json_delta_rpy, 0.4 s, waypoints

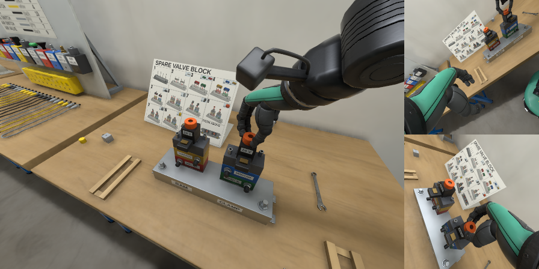R 407 -149 223, -1 -1 -100, 99 12 -1, 23, tips 15 29 124, 24 66 125, 6 68 126, -10 41 58, -21 40 53. L 269 329 303, -1 0 -100, -86 50 1, 55, tips 15 -12 124, 24 -81 125, 6 -82 126, -9 -40 66, -22 -39 59. Base. Camera 183 -11 429, 76 -10 -65, -11 -99 2

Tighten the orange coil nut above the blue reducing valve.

{"right": {"position": {"x": 0.7, "y": 0.9, "z": 0.6}, "rotation": {"roll": -0.8, "pitch": -0.5, "yaw": -23.3}, "grip": 0.09, "thumb": {"thumb_x": 2.0, "thumb_y": 17.3, "thumb_z": -5.4}, "index": {"index_x": -0.8, "index_y": -8.6, "index_z": -2.6}, "middle": {"middle_x": -0.1, "middle_y": -12.5, "middle_z": -5.0}, "ring": {"ring_x": -0.5, "ring_y": 0.8, "ring_z": -1.2}, "little": {"little_x": -0.1, "little_y": 1.3, "little_z": -1.6}}, "left": {"position": {"x": 0.1, "y": 0.2, "z": -0.2}, "thumb": {"thumb_x": -0.1, "thumb_y": 0.4, "thumb_z": 0.0}, "index": {"index_x": 0.0, "index_y": -0.5, "index_z": 0.0}, "middle": {"middle_x": 0.0, "middle_y": -0.4, "middle_z": 0.0}, "ring": {"ring_x": 0.0, "ring_y": 0.0, "ring_z": -0.5}, "little": {"little_x": 0.1, "little_y": 0.0, "little_z": 0.0}}, "base": {"forward": -0.1, "left": 0.0, "turn_left": 0.0}}
